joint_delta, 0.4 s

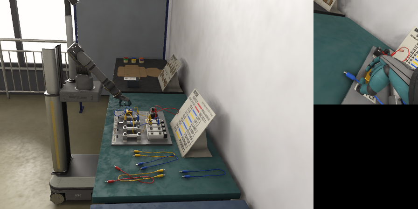R joints 101 47 56 132 1 5 -55, 371 -155 50, 1 23 -97, 100 -2 0, 13, tips 14 21 90, 14 57 91, 6 36 62. Torso joints 593. Base. Camera 409 -1949 832, 10 92 -39, 99 -8 6

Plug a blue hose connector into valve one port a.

R498520486493497497497501t500500500i500500500m500500500 B500500500
